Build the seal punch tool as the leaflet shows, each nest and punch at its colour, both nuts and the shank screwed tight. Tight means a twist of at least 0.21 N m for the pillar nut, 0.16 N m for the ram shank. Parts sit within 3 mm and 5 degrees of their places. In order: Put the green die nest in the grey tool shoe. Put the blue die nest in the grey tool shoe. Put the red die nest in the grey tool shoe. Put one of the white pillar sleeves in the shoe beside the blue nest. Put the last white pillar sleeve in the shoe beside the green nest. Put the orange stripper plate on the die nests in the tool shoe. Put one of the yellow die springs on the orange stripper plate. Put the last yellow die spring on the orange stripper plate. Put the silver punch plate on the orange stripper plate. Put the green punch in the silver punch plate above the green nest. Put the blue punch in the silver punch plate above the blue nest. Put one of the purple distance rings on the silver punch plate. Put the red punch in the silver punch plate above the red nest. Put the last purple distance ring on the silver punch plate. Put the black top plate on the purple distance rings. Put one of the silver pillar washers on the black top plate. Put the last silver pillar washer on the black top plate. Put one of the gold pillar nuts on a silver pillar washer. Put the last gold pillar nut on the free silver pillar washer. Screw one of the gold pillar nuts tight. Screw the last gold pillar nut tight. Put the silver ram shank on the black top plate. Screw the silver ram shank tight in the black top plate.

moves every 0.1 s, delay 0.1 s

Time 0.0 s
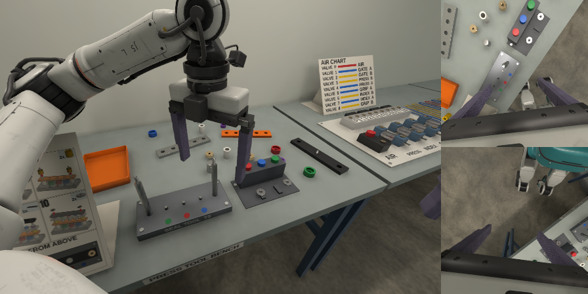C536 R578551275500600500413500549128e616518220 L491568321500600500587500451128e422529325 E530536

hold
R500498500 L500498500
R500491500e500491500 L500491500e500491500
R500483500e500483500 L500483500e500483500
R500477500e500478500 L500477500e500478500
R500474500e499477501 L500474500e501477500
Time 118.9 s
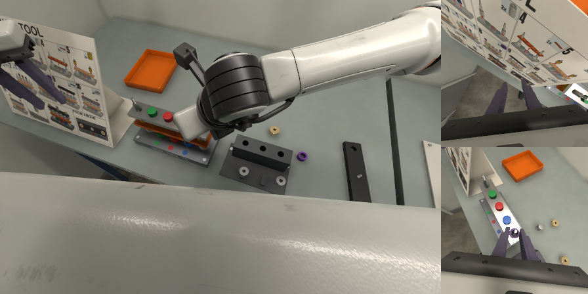C562 R483596314473587542584500554029e574527298 L389589326500600500593500537039e363527256 E505562

hold
R500499500
R503493499
R507487497500499500500
R515489493500496500500
R521495491500491500530 L501498500
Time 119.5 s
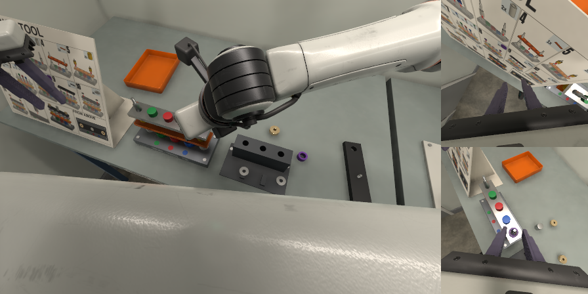C562 R485593313473587542584500555042e576525297 L389589326500600500593500537039e363527256 E505562

R520500490499486499500 L503492500
R516502490498484499500 L508485499500499500500
R517504489498483498500 L524482497498495499500
R522506488498482498500 L540484494496491498511
R526506487498482498500 L550489492496490498500
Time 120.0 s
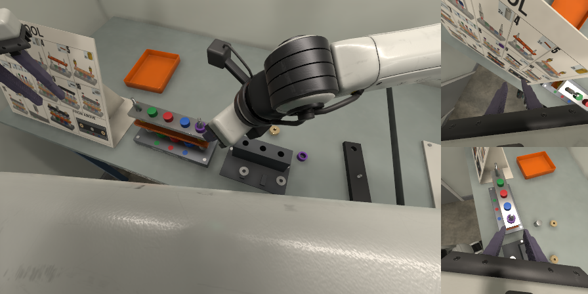C562 R495592308465588533567499574060e593525291 L394584325501600499591500541039e364526258 E505562

R527506486499482499500e533500476 L554493492496490498500e511488523
R527506485499481498500 L554496492495490497500
R527507485499481498500 L555497493496489496500
R527507486499482498500 L555500493496489496500
R528507485499482498500 L555500492496489496500
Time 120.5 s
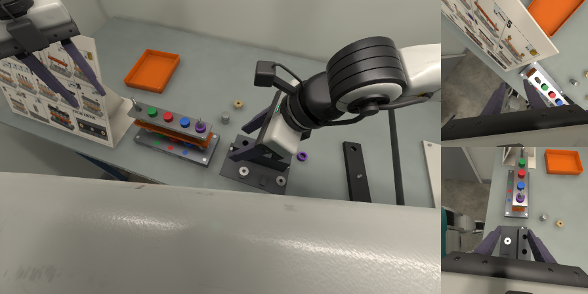C562 R509596300459589517538499593072e611527278 L423580321506600492582500558050e370520270 E505562

R528507485499482498500 L555500492496489496500e520491525
R528507485499482497500 L555501493496489496500e521492524
R529506486499482497500 L555501494496489496500e523493524
R529506487500481498500 L555501493497489495500e524495523
R528507487500481498500 L555501493497488495500e525496522
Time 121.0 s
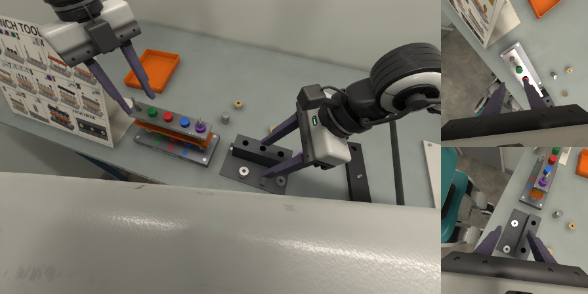C562 R525599292459591502505500600072e622529264 L454580317514598487568501573050e382516285 E505562

R527507487500482497500 L555501493497489495500e527496521
R527506489500482497500 L555502495498489495500
R526505491500482498500 L555504494498489495500
R525505492500482498500 L555507494498489495500
R525505493501482498500 L554510495498489495500
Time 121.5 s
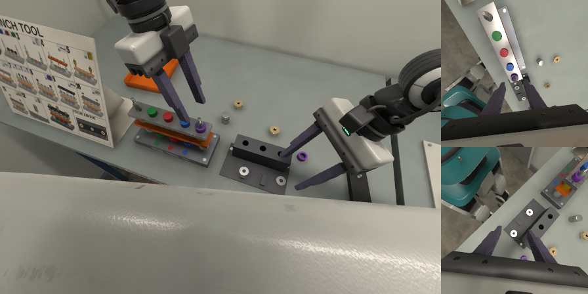C562 R540602286464593489470500595072e628530254 L484581314524596486551500586050e398514297 E505562

R528505495501482497500 L553513496498489495500e533502515
R532506495501482497500 L553515495499490495500
R535506497501482498500 L553516495499490495500
R537506498501481498500 L552517496499489494500
R536506501501481498500e503498492 L552518497500489494500
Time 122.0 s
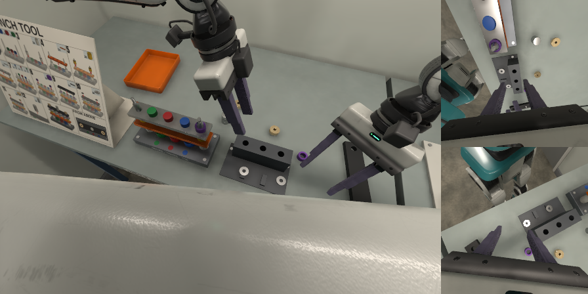C562 R557605283473594480440499580072e630531247 L514588310534593487533501594050e417516306 E505562

R535506503501482498500e502497494 L552518497500490495500
R534505505501482498500 L552518496500490495500
R533505506501482498500 L551518497500489494500
R531505507502482498500 L549519497500487494500
R529505508502482499500 L546521498501487494500e537507497
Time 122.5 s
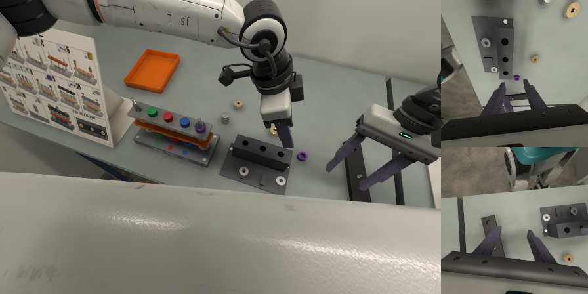C562 R576609285483595474416500554072e631531243 L542599308544589493513501599050e439522309 E505562

R526505507502482499500 L538530499501492495500e534513496
R523505505502482499500 L529536500501497497500e529521496
R523509506502485499500 L516532501
R524513506501490499500 L505523502
R517516504501495499500 L499513503
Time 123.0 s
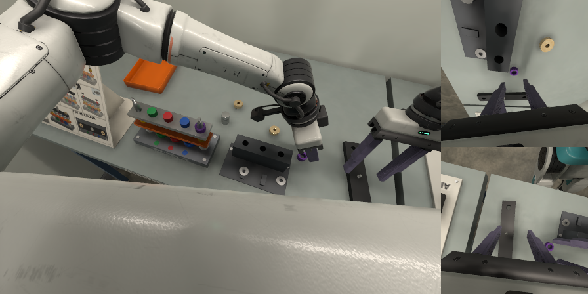C562 R590612288493596474403499524072e632532243 L561614306550587499501501600050e456530307 E505562

R508516502 L499505501
R503511501
R500504501500500500500
hold
R500500500
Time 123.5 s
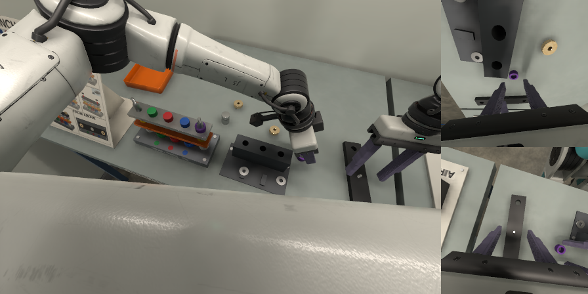C562 R595618290495596474402500520072e632533243 L561618306550586500501500600050e457532307 E505562

hold
hold
R500505500 L500505501
R500510500 L500510501
R501513500 L500514500
R501514500 L499515500
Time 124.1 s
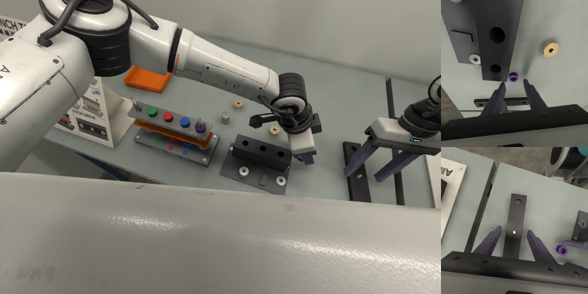C562 R595621290495596474402500520072e631534243 L561620307550586500501500600050e457534307 E505562

R500512500501500500500 L499512501
R500508500 L500508500
R500504500 L500504500
hold
hold
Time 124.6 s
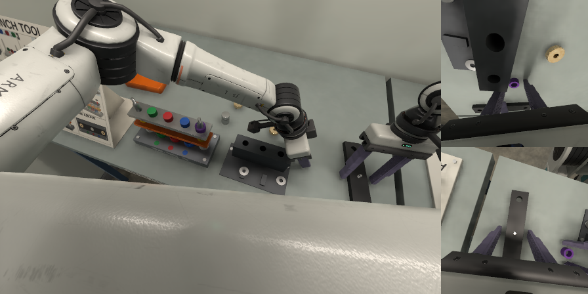C562 R595626290495597475402500520072e631535244 L561625307550586500501500600050e458537306 E505562

R500500500500500499465 L500500500500500501467
hold
hold
hold
hold
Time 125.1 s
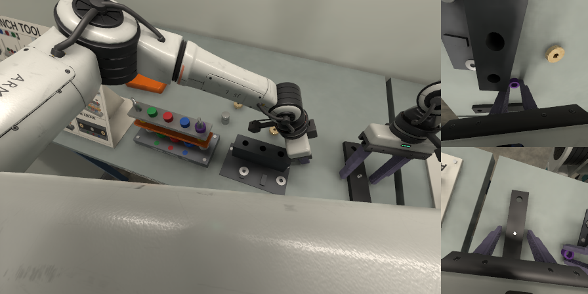C562 R595626290496597475402501520060e631535244 L561625307550587500501500600027e458537306 E505562

hold
hold
hold
L500492500
L499482500
L497468501
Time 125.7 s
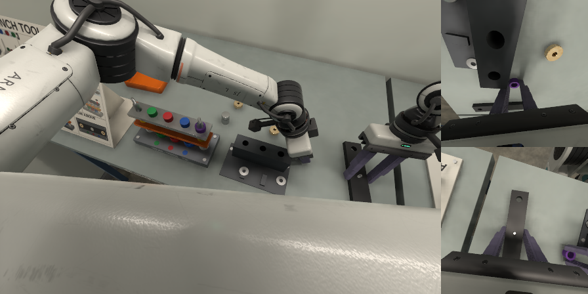C562 R595626290496597475402501520047e631535244 L561623307550587500501500600027e458536306 E505562

L493458501
L482457503499499500500
L472462505
L463470507500498500500
L456477508500497500500e457478500
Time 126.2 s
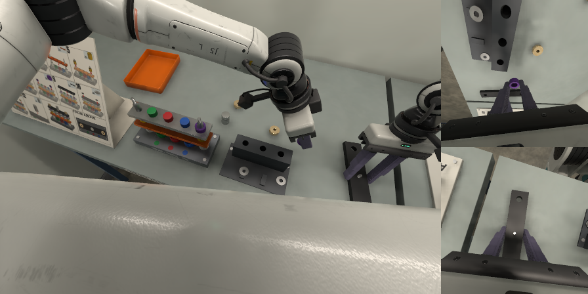C562 R595626290496597475402501520047e631535244 L551602309550586501499500600027e447524308 E505562

L453482509499497500500
L452484509499497501500
L452485509499497501500
L452484509500497500500
L452484510500497500500
